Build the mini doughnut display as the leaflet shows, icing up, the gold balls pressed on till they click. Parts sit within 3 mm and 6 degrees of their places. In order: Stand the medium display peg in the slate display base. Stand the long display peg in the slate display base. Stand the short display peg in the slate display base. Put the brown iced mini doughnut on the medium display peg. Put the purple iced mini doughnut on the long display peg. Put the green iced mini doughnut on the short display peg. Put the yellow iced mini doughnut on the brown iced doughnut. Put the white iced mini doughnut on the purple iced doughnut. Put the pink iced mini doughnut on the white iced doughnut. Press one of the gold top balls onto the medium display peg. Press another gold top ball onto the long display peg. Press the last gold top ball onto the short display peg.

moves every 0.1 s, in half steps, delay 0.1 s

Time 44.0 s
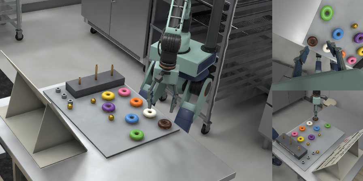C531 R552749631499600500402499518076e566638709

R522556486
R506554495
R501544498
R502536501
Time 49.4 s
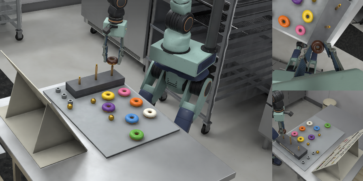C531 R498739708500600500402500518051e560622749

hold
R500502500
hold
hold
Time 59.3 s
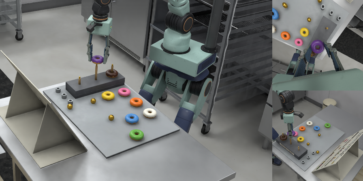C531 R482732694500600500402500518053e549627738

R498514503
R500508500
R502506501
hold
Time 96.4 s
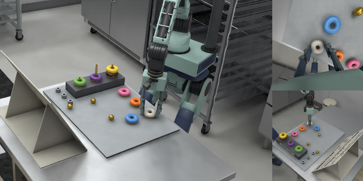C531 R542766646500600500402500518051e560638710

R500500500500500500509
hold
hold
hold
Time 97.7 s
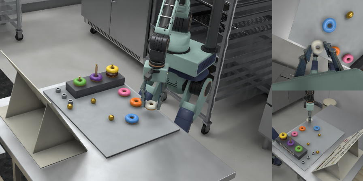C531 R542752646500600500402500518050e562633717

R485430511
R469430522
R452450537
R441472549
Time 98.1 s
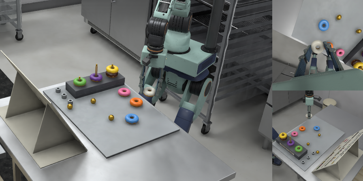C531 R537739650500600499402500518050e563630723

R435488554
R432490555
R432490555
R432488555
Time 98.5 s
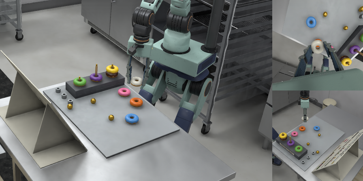C531 R523736661500600500402500518050e560627730

R432488555
R430490554
R430490554
R432490555
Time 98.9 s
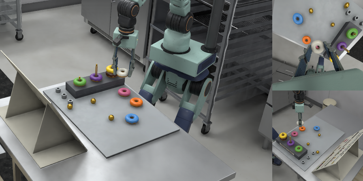C531 R508734673501600500402501518050e557626735

R432490555
R433492553
R437492551
R441494546
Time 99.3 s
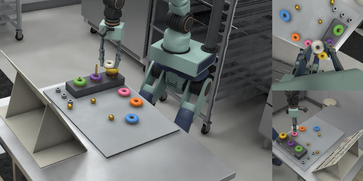C531 R493732685501600500402501518050e554625738

R451494539
R457498533
R468508524
R480518515
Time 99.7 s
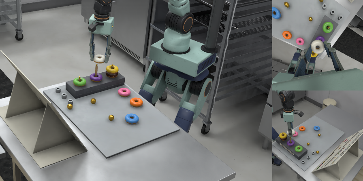C531 R483731694500600500402500518050e550626739

R494518505
R499514502
R500508500
R500504500
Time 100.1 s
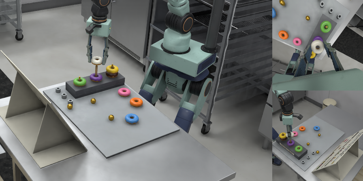C531 R481734695500600500402500518050e548627739

hold
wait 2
R500502500
R500506500
R500512500
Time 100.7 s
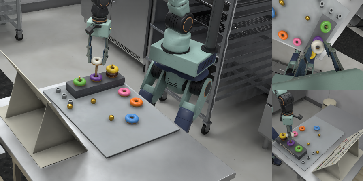C531 R481735695500600500402500518050e547627738

R500518500
R500522500
R498526499
R498530499
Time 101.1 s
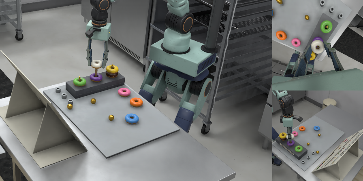C531 R481739695500600500402500518050e546628737

R497534500
R499532502
R500528503
R500524503
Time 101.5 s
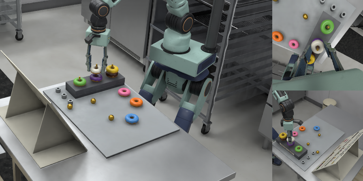C531 R481746695500600500402500518050e544630735

R500518500
R500512500
R501508498
hold
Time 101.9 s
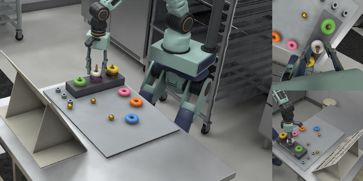C531 R481750695500600500402500518050e542631734

hold
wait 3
R500500500500500500520
hold
hold
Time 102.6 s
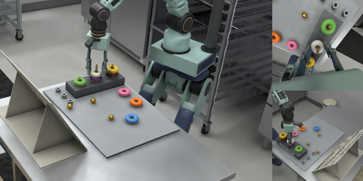C531 R481750695500600500402500518051e542631734

hold
hold
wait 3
R500494500
R500488500
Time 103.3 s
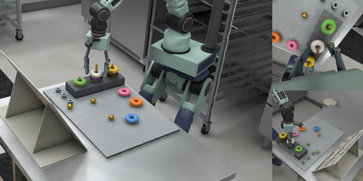C531 R481750695500600500402500518070e542631734

R500480500
R498472499
R500462500
R502454501
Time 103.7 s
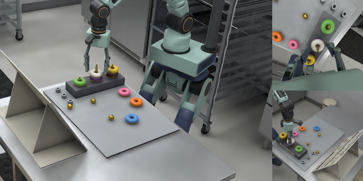C531 R481746695500600500402500518070e544630735

R502442501
R504438501
R527448492
R556466483
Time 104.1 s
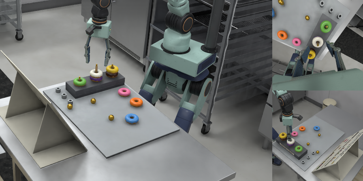C531 R481734695500600500402500518070e548627739

R576488475
R583504473
R587512471
R584516471
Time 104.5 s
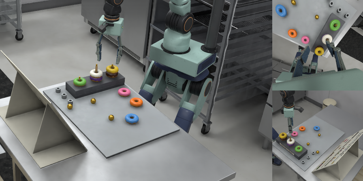C531 R496730690500600500402500518070e556624743

R573534476
R559554478
R534572487
R512580496
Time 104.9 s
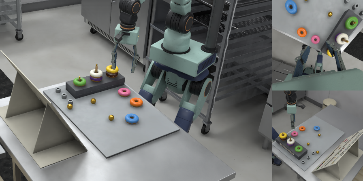C531 R512738685500600500402500518070e560623743

R503578500
R500568500
R500560500
R501550498
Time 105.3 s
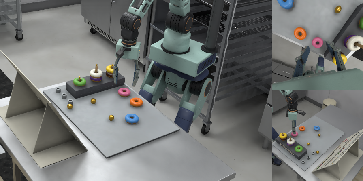C531 R514754684500600501402500518070e555626735

R502540501
R500532503
R499522502
R498514499
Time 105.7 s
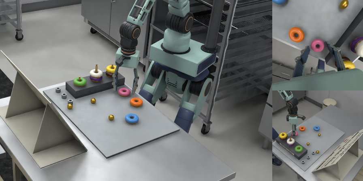C531 R514764684500600500402500518070e551629730

R498506499
hold
hold
hold
hold
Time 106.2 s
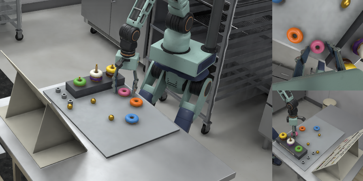C531 R514766684500600500402500518070e551630729

R500500500500500500480
hold
hold
hold
hold
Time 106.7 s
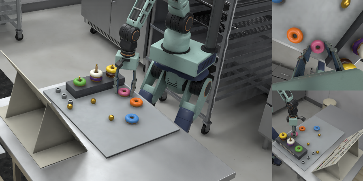C531 R514766684500600500402500518055e551630729

hold
hold
hold
R500500500500500500497
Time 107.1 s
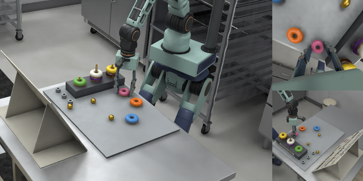C531 R514766684500600500402500518051e551630729

hold
R500500500500500500496
R500502500500500500509
hold
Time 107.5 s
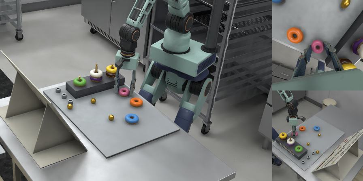C531 R514766684500600500402500518050e551630729

hold
hold
R500494500
R500488500
R500478500
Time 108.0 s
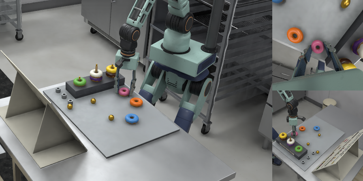C531 R514765684500600500402500518050e551629729

R500472500
R500462500
R500454500
R500444500
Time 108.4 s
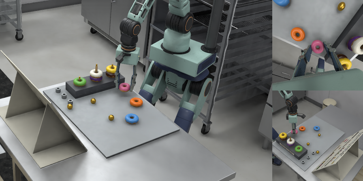C531 R514758684500600500402500518050e553627733

R499438502
R499430502
R499426502
R490424503
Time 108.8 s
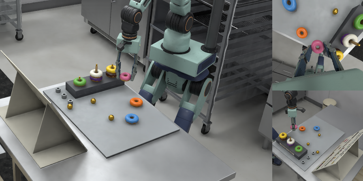C531 R514743685500600500402500518050e558624740

R475430507
R452448513
R436472518
R426490521
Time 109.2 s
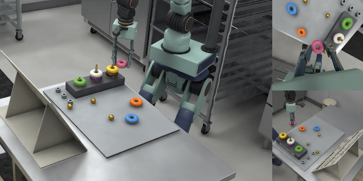C531 R506730687500600500402500518050e561622745

R424496525
R429498524
R436500521
R445504520
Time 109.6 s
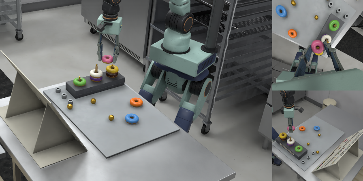C531 R491729692501600500402501518050e554624742

R452508515
R466514510
R479520505
R490520503
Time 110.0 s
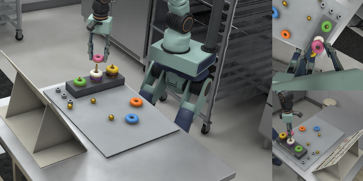C531 R482732695501600500402501518050e549626740

R497514500
R500508500
Re505500493
hold
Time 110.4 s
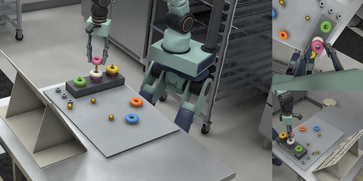C531 R481734695500600500402500518050e547627739

hold
hold
R500504500
R500506500
R500510500
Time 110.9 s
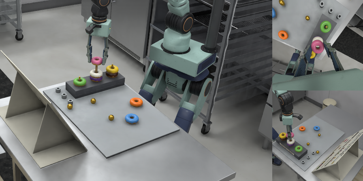C531 R481735695500600500402500518050e548627738

R500514500
R500520500
R500524500
R500526500
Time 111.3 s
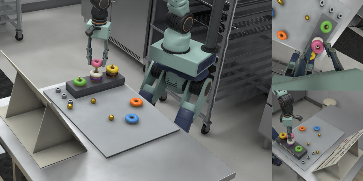C531 R481738695500600500402500518050e547628737

R500524500
R500522500
R500516500
R500510500
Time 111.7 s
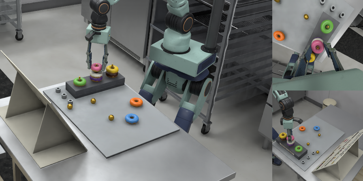C531 R481743695500600500402500518050e545629736

R500506500
hold
hold
hold
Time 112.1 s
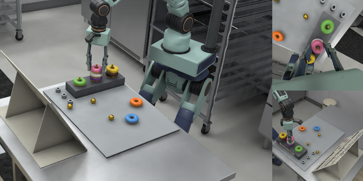C531 R481745695500600500402500518050e544629735

hold
hold
R500500500500500500517
hold
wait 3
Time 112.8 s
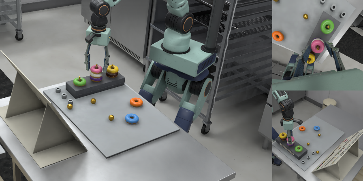C531 R481745695500600500402500518068e544629735

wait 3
R500496500
R500490500
R500478500
R500470500
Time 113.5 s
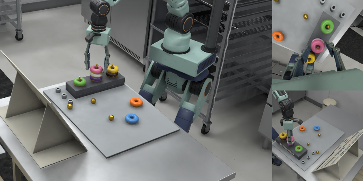C531 R481744695500600500402500518068e545629735

R500462500
R501456498
R500452486
R501458471500500500496
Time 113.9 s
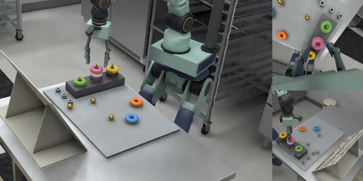C531 R481736695500600500402500518067e547627738

R501486447
R500514427500500500485
R501528415
R502526413500500500485
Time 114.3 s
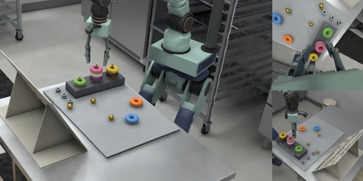C531 R481732684500600500402500518058e546629734

R500532417
R497542424499500502491
R498560444
R500572468
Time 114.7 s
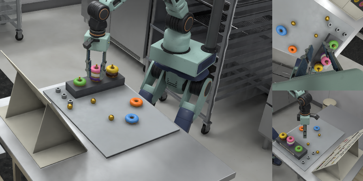C531 R481739666500600501402500518038e541637722

R499574487
R498568496
R499558502
R499550502
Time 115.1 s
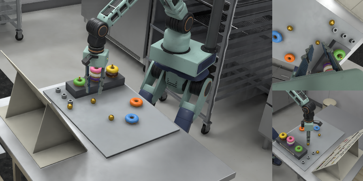C531 R481755662500600500402500518038e537643716

R499542502
R500532500
R500522500
R502514501
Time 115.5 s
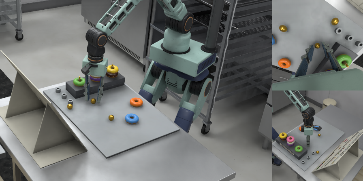C531 R481764662500600500402500518038e534646713

R500508500
hold
hold
hold
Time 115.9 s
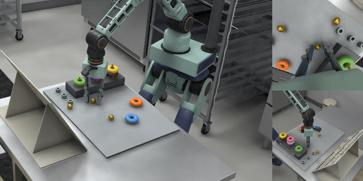C531 R481766662500600500402500518038e534647713

hold
R500500500500500500493
hold
R501500498
hold
R500500500500500500496
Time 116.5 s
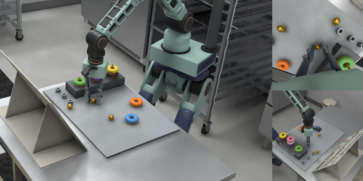C531 R481766662500600500402500518031e534647713

hold
R500500500500500500473
hold
hold
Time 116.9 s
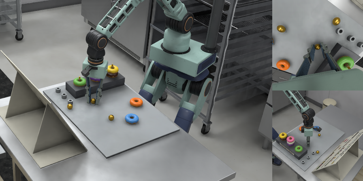C531 R481766662500600500402500518023e534647713

hold
hold
hold
R500494500
R500488500
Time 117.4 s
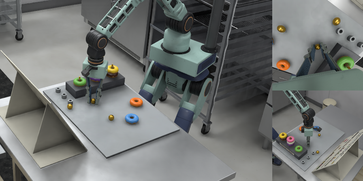C531 R481766662500600500402500518022e534647713

R500478500
R500468500
R502458501
R503450500
